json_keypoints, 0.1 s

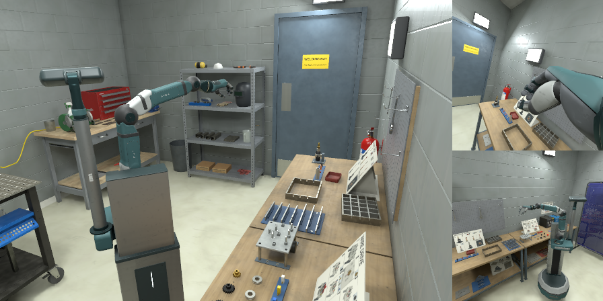R 253 -522 670, 47 -54 -70, -14 -83 54, 13, tips 15 33 125, 21 61 126, 4 61 125. Base. Camera -1283 42 900, 89 -32 -32, -35 -94 -3
{"arm": {"points": [197.0, -457.9, 754.1, 255.7, -508.7, 661.1, 251.0, -536.0, 678.9], "thumb": [15.5, 32.7, 124.8], "index": [20.9, 60.7, 125.6], "middle": [4.1, 60.6, 125.5]}, "base": [0.0, 0.0, 0.000]}

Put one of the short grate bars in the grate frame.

{"arm": {"points": [164.9, -487.7, 721.9, 219.8, -539.7, 627.3, 212.5, -567.4, 644.1], "thumb": [15.5, 32.5, 124.8], "index": [20.9, 61.0, 125.9], "middle": [4.1, 60.7, 125.6]}}
